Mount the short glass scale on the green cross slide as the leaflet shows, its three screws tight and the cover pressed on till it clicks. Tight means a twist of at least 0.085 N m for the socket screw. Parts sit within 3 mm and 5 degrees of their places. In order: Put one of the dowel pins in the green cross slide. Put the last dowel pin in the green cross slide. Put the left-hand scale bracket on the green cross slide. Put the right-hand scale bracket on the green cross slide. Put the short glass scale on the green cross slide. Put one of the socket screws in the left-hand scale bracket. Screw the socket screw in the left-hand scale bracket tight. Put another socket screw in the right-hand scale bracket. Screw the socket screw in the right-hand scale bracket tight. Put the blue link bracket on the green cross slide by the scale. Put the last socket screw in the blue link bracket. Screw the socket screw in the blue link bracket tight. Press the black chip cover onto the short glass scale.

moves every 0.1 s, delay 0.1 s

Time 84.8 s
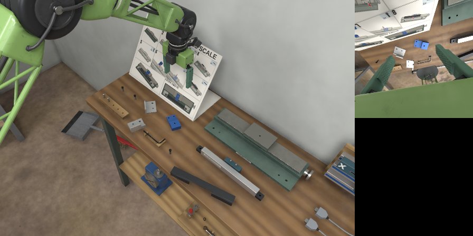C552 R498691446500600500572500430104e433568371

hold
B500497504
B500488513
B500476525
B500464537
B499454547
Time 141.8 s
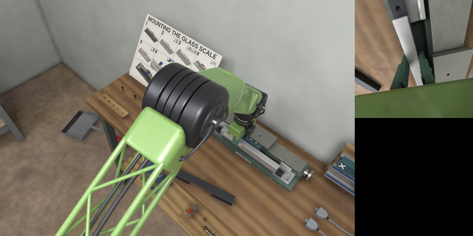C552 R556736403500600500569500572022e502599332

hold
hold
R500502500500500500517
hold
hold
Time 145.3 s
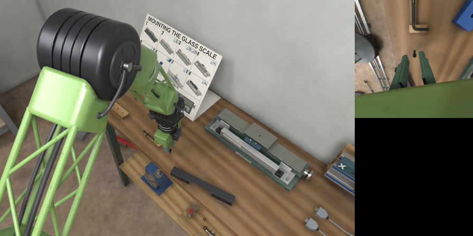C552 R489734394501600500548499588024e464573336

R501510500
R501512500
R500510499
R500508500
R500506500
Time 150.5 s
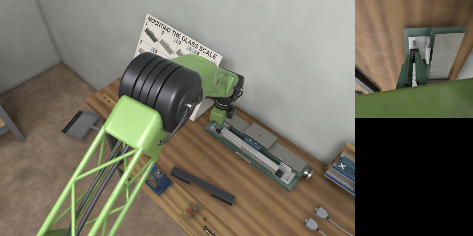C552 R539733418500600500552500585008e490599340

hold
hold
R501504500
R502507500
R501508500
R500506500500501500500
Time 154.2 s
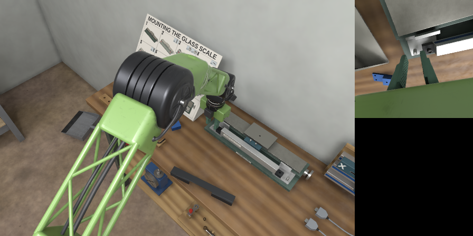C552 R533736422500600500572500431030e487601344

R509499502
R511499506
R512500507
R508500508
R501500508
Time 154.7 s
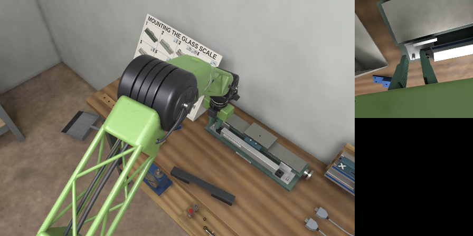C552 R537736423500600500572500431028e489604344

R494500502
R488500492
R490499487
R499499488
R507501495
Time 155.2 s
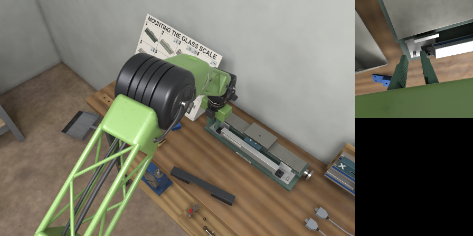C552 R534736421500600500572500431030e487601343

R509500502
R511500505
R511500506
R508500507
R501500508
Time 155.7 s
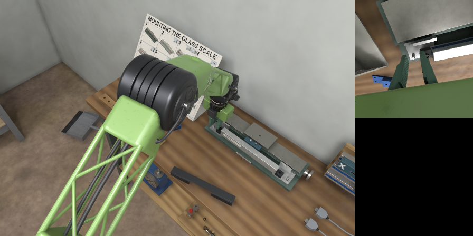C552 R537736423500600500572500431028e488603344

R494500503
R488500494
R491499488
R500500488
R507501494
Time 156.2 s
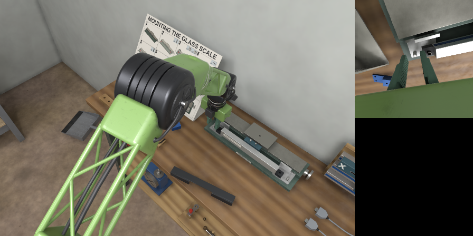C552 R534736422500600500572500431030e487601344

R509500502
R511500506
R512501507
R508501507
R501501508
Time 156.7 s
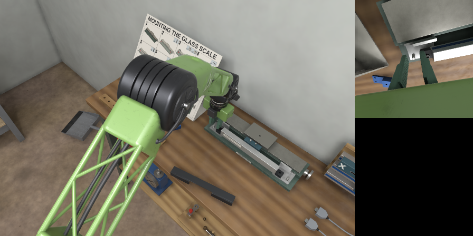C552 R537736423500600500572500431028e489603344

R493501503
R486500493
R489499487
R500500489
R508501495
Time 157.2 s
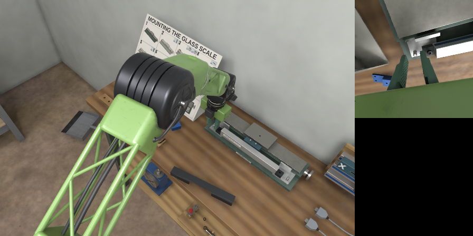C552 R534736422500600500572500431030e487601344

R509499502
R511499506
R512499507
R508499507
R502500508
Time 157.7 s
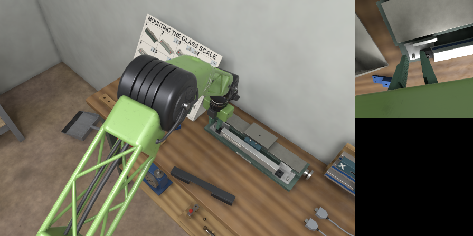C552 R537736423500600500572500431028e489604344

R498500507
hold
hold
hold
hold
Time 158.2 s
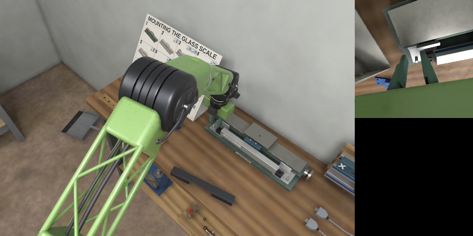C552 R537736425500600500572500431030e488605345

hold
R492499493
R486499487
R494498487
R506500490
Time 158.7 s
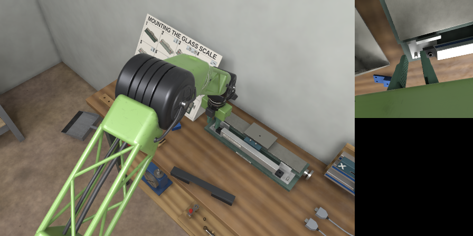C552 R534736422500600500572500431030e487602344

R510501497
R510499503
R512500507
R511500507
R504500508
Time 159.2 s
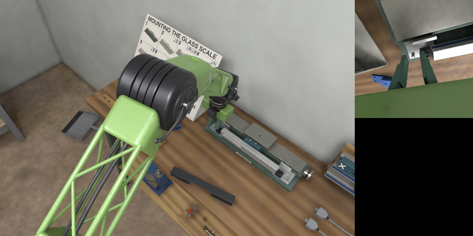C552 R536736423500600500572500431028e488603344

R497500507
R489500499
R486500490
R496499487
R506500489
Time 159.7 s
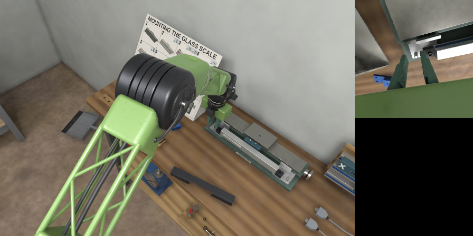C552 R534736422500600500572500431030e487602344

R510500497
R510499504
R513499507
R511500507
R504500508
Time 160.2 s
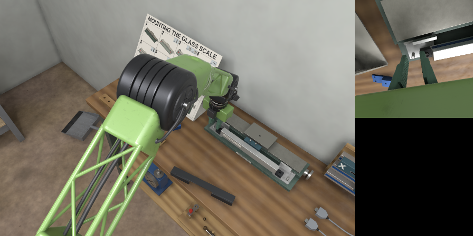C552 R536736423499600500572500431028e488603344

R497500507
R489500499
R486500490
R495499487
R506500489
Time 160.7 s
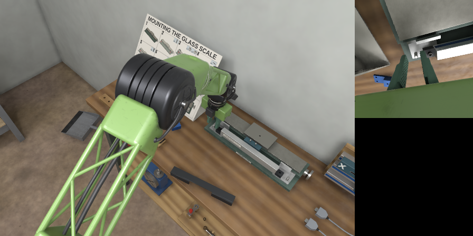C552 R534736422500600500572500431030e487602344

R511500497
R511499504
R513500507
R511500507
R504500508
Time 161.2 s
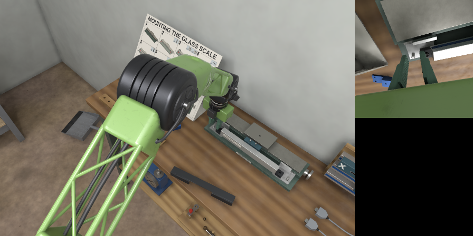C552 R536736423499600500572500431027e488603344

R496500507
R489501499
R487501490
R496500487
R506501489
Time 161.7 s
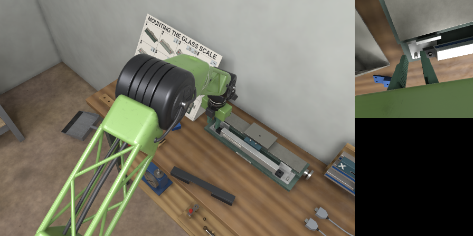C552 R534736422500600500572500431030e487602344

R510501497
R510500503
R512500507
R510500507
R504500508
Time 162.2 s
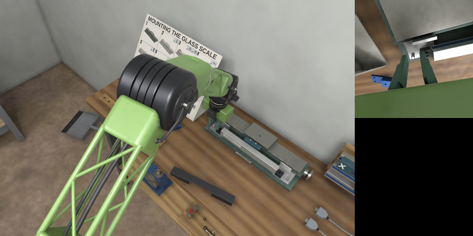C552 R536736422500600500572500431028e488603344

R496499507
R490499500
R488499492
R497498488
R506500490
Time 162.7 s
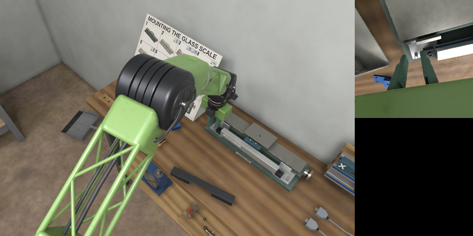C552 R534736423500600500572500431030e487602344

R509501497
R510501503
R512501506
R510501507
R503501508
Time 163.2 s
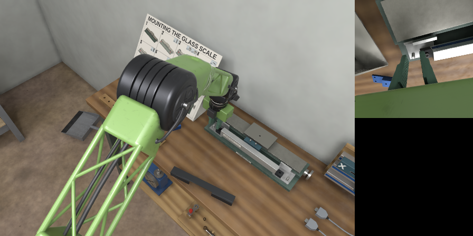C552 R537736423499600500572500431027e489604344

R497500507
R490500499
R487500491
R495499488
R505500490
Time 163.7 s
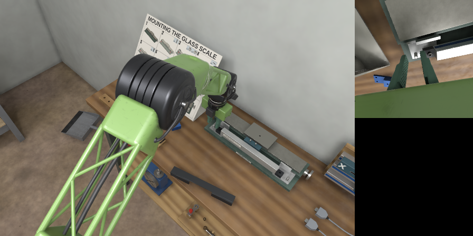C552 R534736423500600500572500431030e487602344

R510501497
R510500504
R512500506
R510500506
R505501508
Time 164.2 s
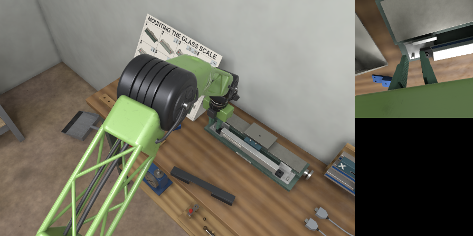C552 R536736422499600500572500431028e488603344

R498501509
R496501507
hold
hold
hold
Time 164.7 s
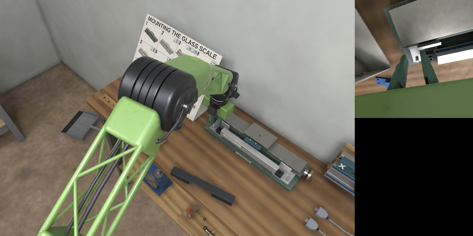C552 R537736425500600500572500431030e488605345

hold
hold
hold
R499500500
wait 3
R493499494
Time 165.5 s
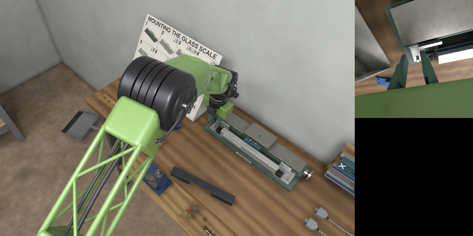C552 R536736426500600500572500431030e488605345

R489499488
R497499487
R507501489
R510501496
R509499503
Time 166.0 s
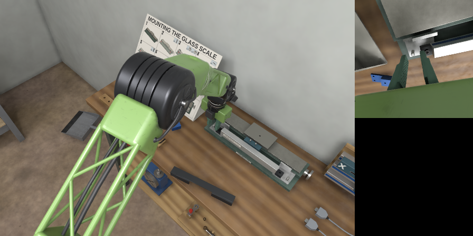C552 R535736421500600500572500431027e487601343

R512499506
R510499506
R505494505
R500489504500502499491
R499487499500512499500
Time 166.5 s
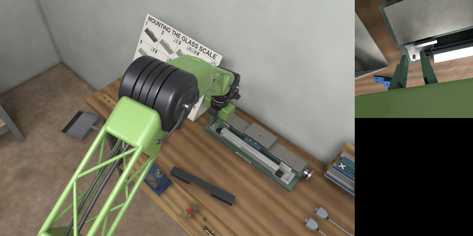C552 R537735424499600500572501431029e489604344

R500492495500524499500
R502497492499533500500
R503500491500538500500
R504501491500539500500
R504501492500538500500
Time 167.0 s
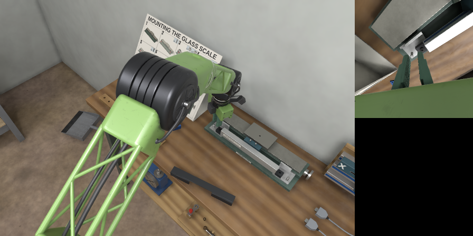C552 R538731421500600500532500405019e488600342

R503505493500534500500
R502508493500528500500
R501511496500516500500
R501511499500505500481
R500507501500501500500
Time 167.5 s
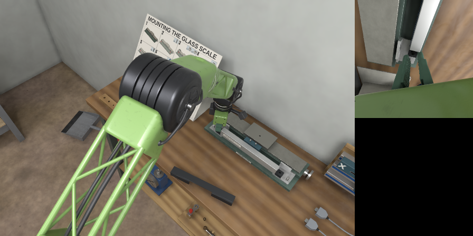C552 R539735417500600500477500403019e490600341

hold
hold
hold
hold
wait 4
R500499499
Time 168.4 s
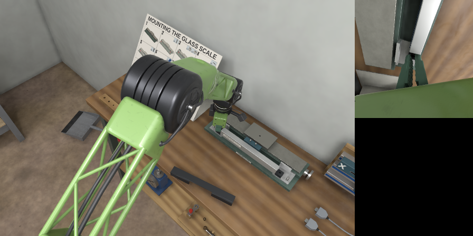C552 R539737417500600500476500403008e490601341

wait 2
R500498500500515500500
R500498501500530500500
R501498501500535500500
R501499501500536500500
R502499501500536500500
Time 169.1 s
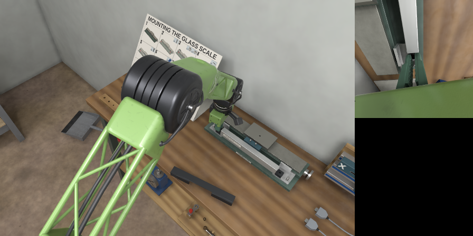C552 R539737418500600500439500421008e490601342

R502499501500536500500
R502499501500536500500
R502499500500533500515
R501499500500520500509
R501499500500507500500
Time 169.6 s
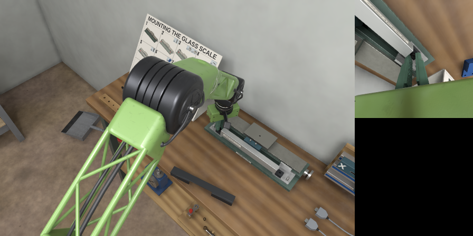C552 R540736418499600500404500473015e491602342

hold
R500500500500497500500
R499500499500482500500
R498500499500467500500
R497500499500460500500
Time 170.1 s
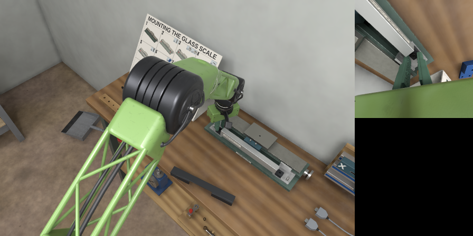C552 R540736418499600500409499458017e491602342

R497500498500459500500
R498500498500460500500
R499500498500460500500
R499500498500463500483
R500500499500477500500
